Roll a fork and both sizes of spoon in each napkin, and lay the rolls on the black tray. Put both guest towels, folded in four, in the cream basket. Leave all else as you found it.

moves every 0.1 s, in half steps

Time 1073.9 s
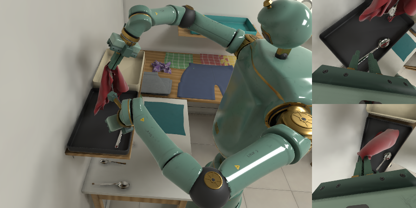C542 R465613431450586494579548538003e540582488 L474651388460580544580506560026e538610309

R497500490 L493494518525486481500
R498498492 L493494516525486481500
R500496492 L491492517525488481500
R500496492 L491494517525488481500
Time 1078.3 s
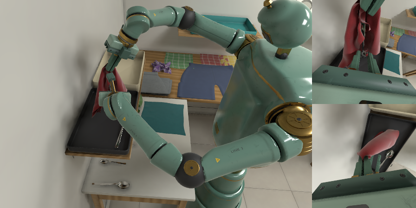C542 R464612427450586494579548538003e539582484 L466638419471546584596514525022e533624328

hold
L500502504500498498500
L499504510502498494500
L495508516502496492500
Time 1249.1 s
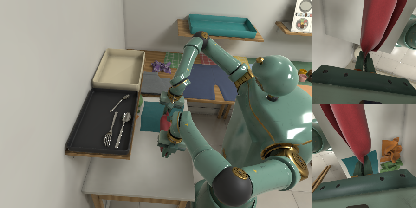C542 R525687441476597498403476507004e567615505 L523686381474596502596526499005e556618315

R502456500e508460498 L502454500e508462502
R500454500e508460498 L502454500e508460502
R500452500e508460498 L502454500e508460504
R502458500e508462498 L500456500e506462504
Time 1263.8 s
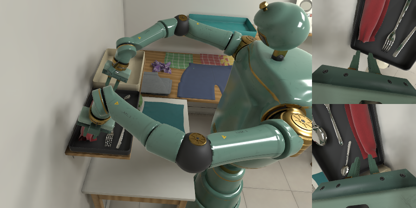C542 R460651438462591482408464514024e537593491 L453648374459590517591541505023e530598324

R553500419476498475500 L533488488516506475500
R555506412475498478500 L531494490518506475500e503500486
R551508411475498480500 L529498490518506475500
R547508413477498479500 L529496490517506477500
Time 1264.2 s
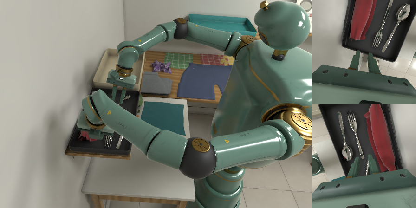C542 R469652423475591467404480517024e535595488 L458647372474592529597526505023e531599321

R543512417479498481500 L528498492517506477500
R537516424479500483500 L526498494515506479500
R532528436483500487500 L524502499513506481500
R523536450487500491500 L520502501511506483500
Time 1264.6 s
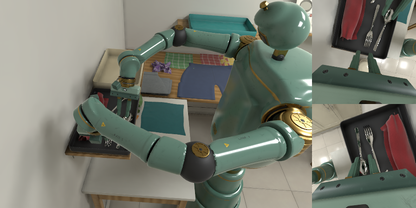C542 R477656407486588455402494519024e533601482 L463647371489591539599511502023e531601320

R516532465492500495500 L514500503507504488500
R509522477494502496500 L510500503503504492500
R505510490 L506500502502502496500
hold
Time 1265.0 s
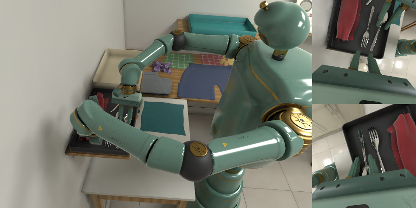C542 R479661401489586451402499520024e533606480 L465647371497590543600504500023e530602321

hold
hold
R500504500
R500510500
R502520500
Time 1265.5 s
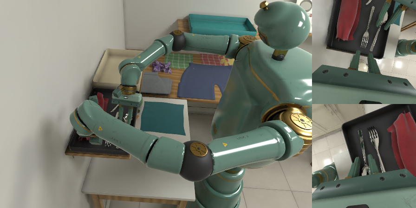C542 R479662401489586451402498520024e533606480 L465648371497590543600504500023e530602321

R504526500
R504524502
R502516502
hold
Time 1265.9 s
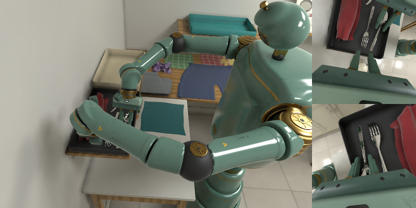C542 R479667401489586451402499520024e533609480 L465648371497590543600504500023e530602321

hold
hold
R502500502500500500496
hold
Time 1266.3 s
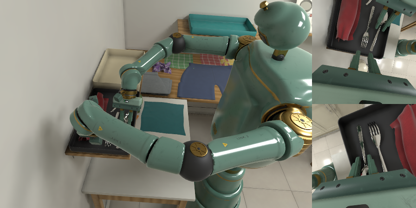C542 R479667402489586451402498520020e533609480 L465647371497590543600504500023e530602321

R502500500500500500496
hold
R500498500500500500496
R500498500
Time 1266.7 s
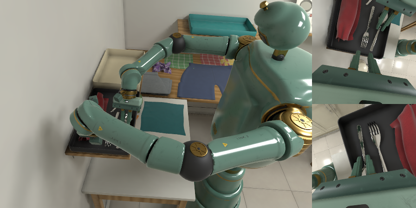C542 R479667402489586451402499520012e533609480 L465647371497590543600504500023e530602321

R502498500500500500497
hold
R500498500500500500497
hold
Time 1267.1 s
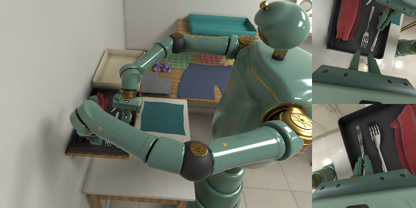C542 R479667401489586451402499520006e533609480 L465647371497590543600504500023e530602321

R502500500
hold
R502500502500500500497
hold
hold
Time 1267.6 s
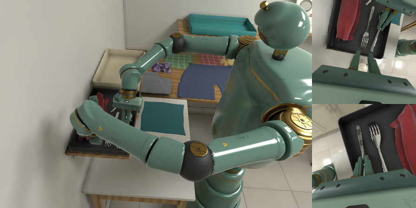C542 R479667402489586451402499520005e533609480 L465647371497590543600504500023e530602321

R500498500500500500506
hold
hold
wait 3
R502490500 L502500502
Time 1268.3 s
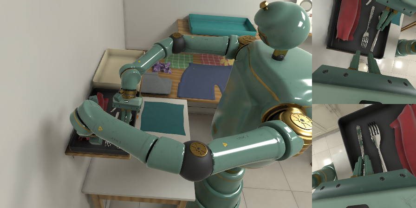C542 R479667402489586451402499520006e533609480 L465647371497590543600504500023e530602321

R502480502
R502466504502502500500 L502500502
R506454508
R521452517 L502500504
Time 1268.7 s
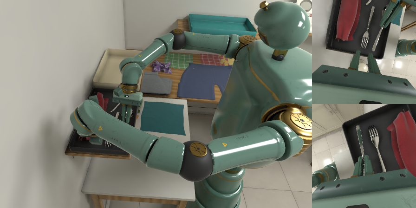C542 R480659403488587452402498521006e533605481 L465648371497590543600504500023e530602321

R538454530
R555468545500498498500 L502500508
R564484556500496498500 L503500510
R568500562500496498500 L503500512498500500500
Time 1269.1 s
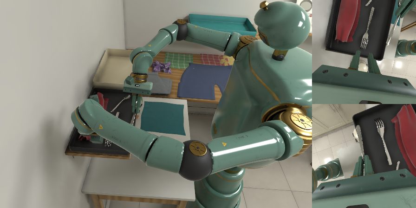C542 R490654411489587451402498520006e537600495 L465648373497590543600504500023e530602322

R568508568500494498500 L503500512
R569510572500494498500 L503500512498500500500
R571510574500494498500 L503502512498500500500
R571512574500494498500 L501502512496500500500
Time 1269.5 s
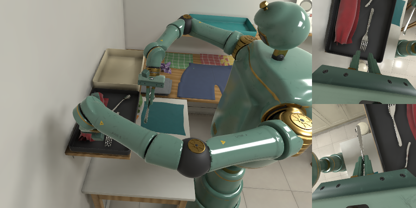C542 R506656428491586451401498516006e546601513 L466649376497591542600504500023e530602323

R567516574 L503504514
R559528574502496498500 L503506518496500500500
R549542575502496498500 L503508520496500500500
R541552576500496500500e559516552 L503508522496500500500
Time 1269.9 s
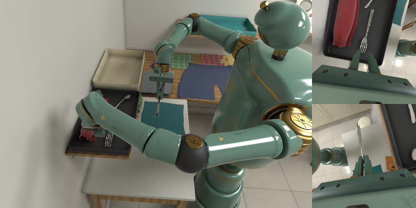C542 R517663443492587451401499513006e558603527 L466650380497592539600504500023e529602326

R535554574500496500500e557520545 L503508524496500500500
R531552574e559522542 L504508526494500500500
R531554576502496498500e556520537 L504506528494500500500e496494524
R533556578e560520532 L504508528496500500500e493492522
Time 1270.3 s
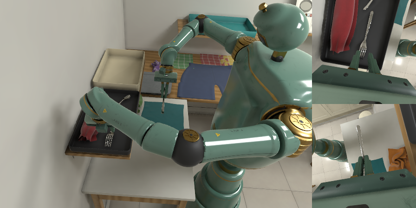C542 R522673458493587450401499511006e571608536 L466652384497593536600503500023e528603330

R531554576500496500500e558516528 L504506528496500500500
R531560572 L506510526494500500500
R526566568500498500500 L505508524
R522574563502498500500 L503510522496502502500
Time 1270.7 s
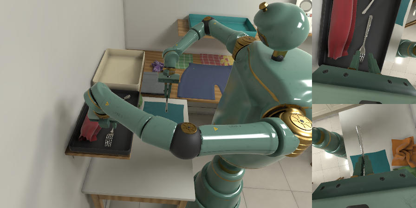C542 R528686473495586450400499509006e582612542 L467654390497594533600504500023e527602335

R517580555502496500500 L501512520494502500500
R515584547 L501512520494502500500
R515586543500498500500 L503512522496502500500
R515584543500498500500 L503512520496502500500
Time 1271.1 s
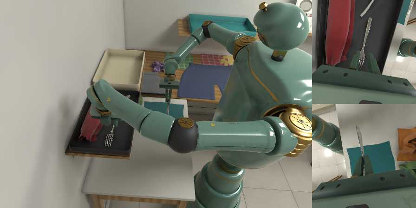C542 R532706485496586450400499506006e584617542 L467657395497596529600504498023e526603340

R517582545500498500500 L501512518494502500500
R515584547502498500500 L503512516494502500500
R513584547502496502500 L503514518496502500500
R511578541 L503514514496502502500
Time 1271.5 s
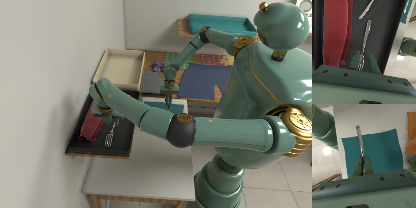C542 R535724495497586450400499503006e583624540 L468660399497597525600504496023e525604345

R508574534 L503512510
R505572524e481540479 L502510506498502500500
R505568516 L500510502
R503552510 L500508502500500500500
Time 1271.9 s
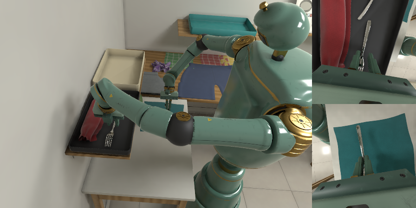C542 R536738499497586450400499503006e579633536 L468662400497597524600504495023e525605347

R502536504 L502506500
R500516502
hold
hold
hold
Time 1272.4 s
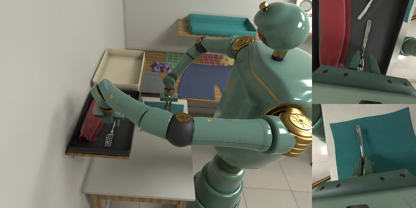C542 R536743500497587450400499504006e579637534 L468663400497597524600504495023e525606347

R500504500 L498504500
R500510500 L498510500
R500516500 L498516502
R498518502 L496520502
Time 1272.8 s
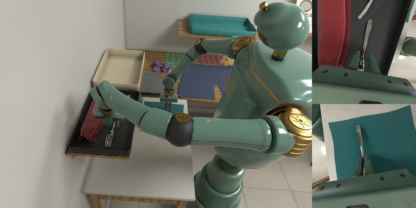C542 R536744500497587450400499504006e578639533 L468664401497597524600504495023e525607348

R498516502 L498518502
R500512502 L500514502
R502504502 L500506500
hold
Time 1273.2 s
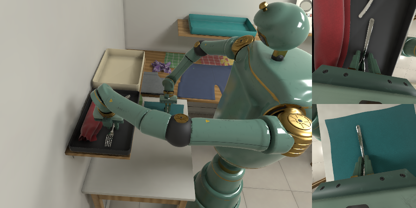C542 R536747501497587450400499504006e578641532 L467668401497597524600504495023e525609349

R502498500500498500500
hold
R500500500
hold
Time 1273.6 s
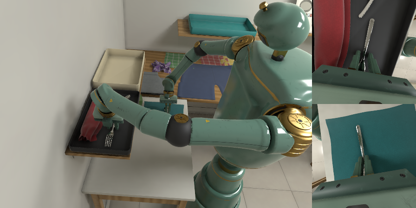C542 R536747501498587450400499503006e577641531 L467668401497597524600504495023e525609349

R500500500500500500515 L500500500500500500496
R500498500500500500510
L502500500500500500496
L502498500
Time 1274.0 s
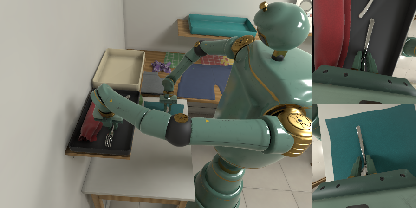C542 R536747501498587450400499503016e577641531 L467668401497597524600504495015e525609350

L502498500500500500496
hold
L500500500500500500497
hold
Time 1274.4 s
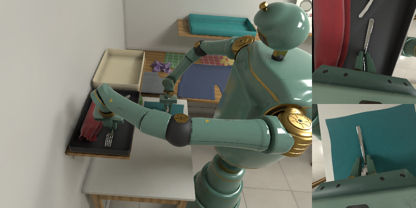C542 R536747501498587450400499503016e577641531 L467668401497597524600504495007e525609350

L502498500500500500497
L502498500
hold
hold
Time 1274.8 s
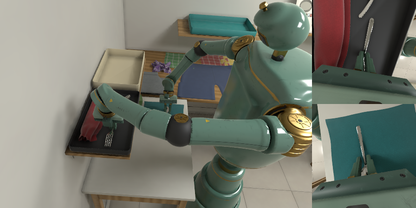C542 R536747501498587450400499503016e577641531 L467668401497597524600504495006e525609350

R500494502500500500506 L500494500
R500484506 L500486500500500500506
R502472508 L502476500
R504460508500502500500 L504470498
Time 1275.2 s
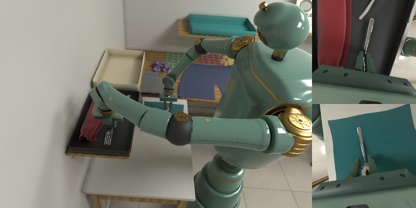C542 R536743502498587450400499503022e578638533 L467665401497597524600504495006e525608350

R502442496502504500500 L507464492
R497426482504506500500 L511460487e501470476
R492414472504506500500 L517460485
R490408469506506500500 L519468487
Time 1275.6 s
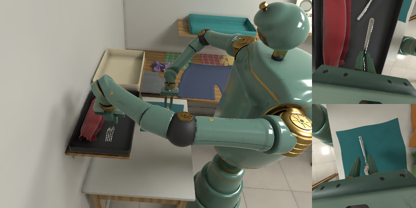C542 R535730499495588453400498507022e582627539 L469658399497597524600505495006e526602345

R488410465506504500500 L521478487
R488412461504502498500e503454510 L519486489
R485412457504500498500 L521492489
R483410453506500500500 L523492489
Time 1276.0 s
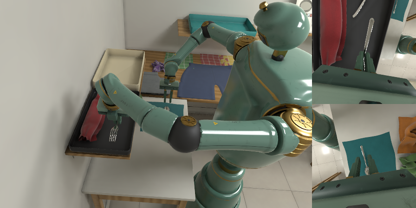C542 R532708490495590457400498509022e584617542 L474654397497597524600504495006e526599338

R483412455506500500500 L525492488
R483412457506498498500 L525490488
R483414459506498498500 L525490486
R481418457506500500500 L525490486
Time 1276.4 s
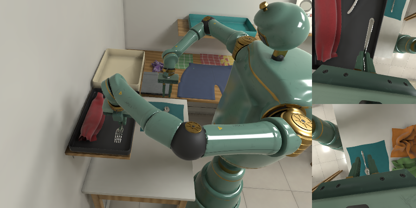C542 R528690481495592462400498508022e582611542 L479652394497597524600504495006e528597331

R477422451506504500500 L527490486
R471424448506508498500 L527492486
R465426446506514498500e448468475 L525496486500498500500
R459428446506516500500e444462469 L525498486500496500500
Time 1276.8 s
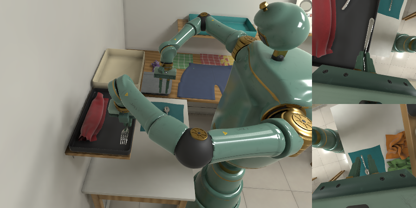C542 R522676471494594466401499514022e574606538 L484651392496597524600505496006e530596325

R454428445506518500500 L527498486
R452430445506518498500 L527496486502496498500
R452434445506518498500 L527496488
R448442445506520500500 L525498488500498500500
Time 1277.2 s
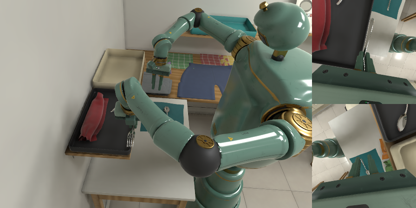C542 R511659458490596472404499529022e562598529 L490651389496597525600504499006e532595319

R435460450506520500500 L524500493
R423478459506520498500 L522500495e507490488
R414488463506522498500 L520500497
R410494466506522500500 L520500495
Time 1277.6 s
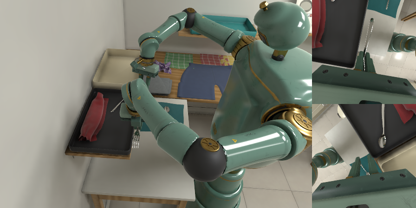C542 R494655449488597478410499544022e549593515 L494651388496597524600505499006e534593316

R412496467508520500500 L520500495
R416500469506518500500 L520498493
R430516474504516500500 L516500495
R445534483502512502500 L512500499
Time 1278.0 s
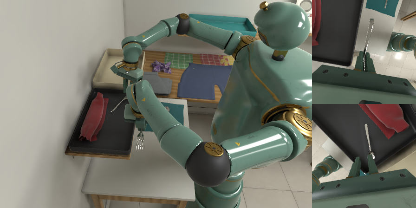C542 R478656442488598484417499555022e539594498 L498651386496597524600505499006e535593313

R461536490500506502500 L508500501
R476530496500504502500 L506498502
R488516499 L504498500
hold
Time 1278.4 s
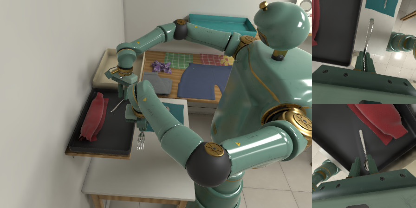C542 R473662441487598484418498557022e536598492 L499651386496597524600504499006e535593313

hold
hold
R500506502
R498512502
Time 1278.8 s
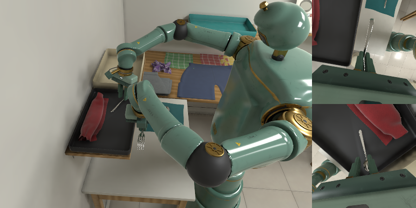C542 R473662441486598484418498557022e536599493 L499651386496597524600504499006e535593313

R496520500
R496524500
R496522500
R498514500
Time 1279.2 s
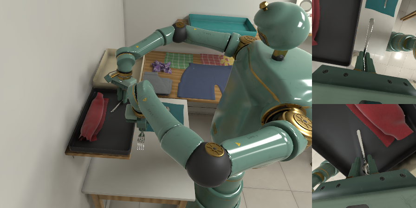C542 R471667441486598484418498557022e535601491 L499651386496597524600504499006e535593313

R500508500
hold
hold
hold
R502498500500500500496
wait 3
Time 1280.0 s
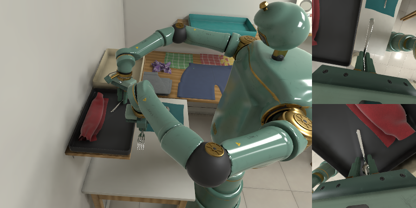C542 R471668441486598484418498557022e535602491 L499651386496597524600504499006e535593313

hold
R500500502500500500496
hold
R502500500500500500496
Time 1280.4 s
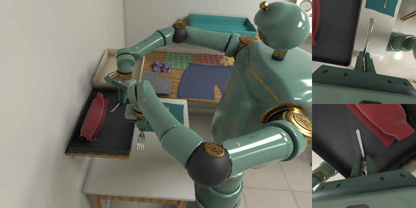C542 R471668442486598484418498557014e535602491 L499651386496597524600504499006e535593313

R502498500
R502498500500500500497
hold
R500498500500500500497
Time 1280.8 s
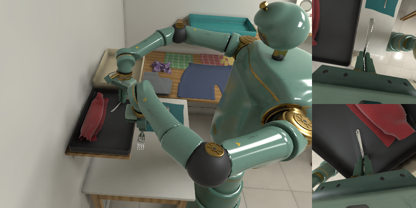C542 R472668441487598484418498557005e535602491 L499651386496597524600504499006e535593313

hold
hold
R502500500500500500506
hold
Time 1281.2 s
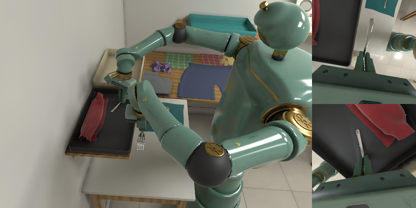C542 R471668441487598484418498557004e535602491 L499651386496597524600504499006e535593313

hold
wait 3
R500492500
R502482500
R506466500500498502500
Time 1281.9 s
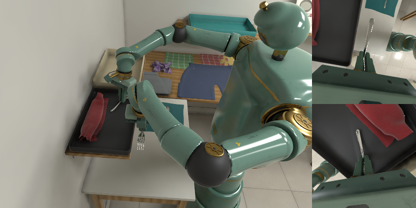C542 R471666441487598484418498557005e535601491 L499651386496597524600504499006e535593313

R512456499500496502500
R524446502500490500500
R538446504500482498500
R551460507500474500500
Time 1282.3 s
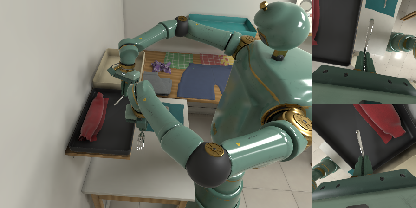C542 R476656442487598483414497551005e538595496 L499651386496597524600504499006e535593313

R561476508500470500500
R566486506500466498500
R570490504500464498500
R568494504500462498500
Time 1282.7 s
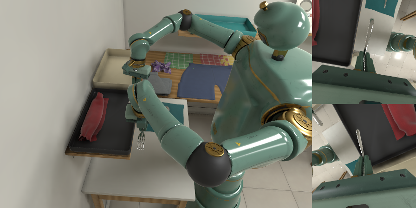C542 R489652443491598481404497529005e543591505 L499651386496597524600504499006e535593313

R564498504500464498500
R552500503500472498500
R536500502500482498500
R520498501500490498500
